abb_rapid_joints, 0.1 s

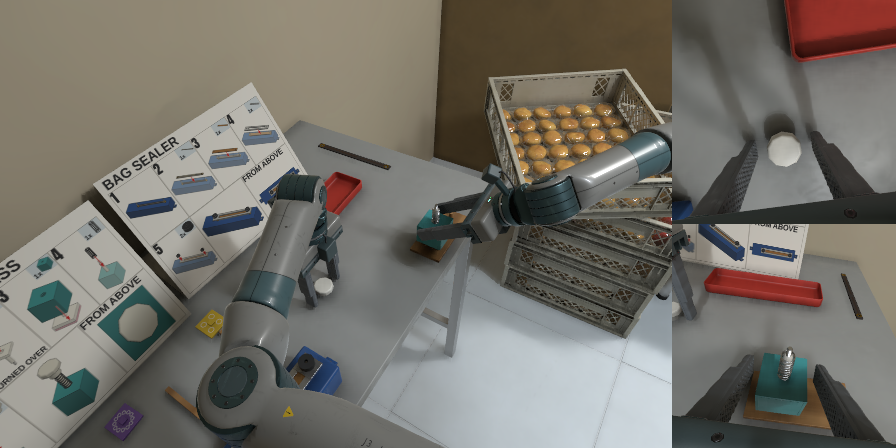R joints 74 32 -88 119 -154 69 -108, 681 -21 72, 73 32 -60, 41 -91 0, 76. L joints 79 34 -80 78 81 -92 68, 709 245 19, 0 0 -100, 42 -91 0, 68. Torso joints 672. Camera 180 427 782, 63 -28 -72, -51 -85 -11
T_ROB_R: MoveAbsJ [73.9,32.0,-87.8,118.8,-154.3,68.9,-108.3], vmax, fine, tool0;
T_ROB_R: g_MoveTo 76.4;
T_ROB_L: MoveAbsJ [79.4,34.1,-80.0,78.4,80.7,-91.9,68.4], vmax, fine, tool0;
T_ROB_L: g_MoveTo 68.3;
Set_torso [672.4];

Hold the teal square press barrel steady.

T_ROB_R: MoveAbsJ [72.8,32.0,-88.2,118.3,-155.7,68.3,-108.1], vmax, fine, tool0;
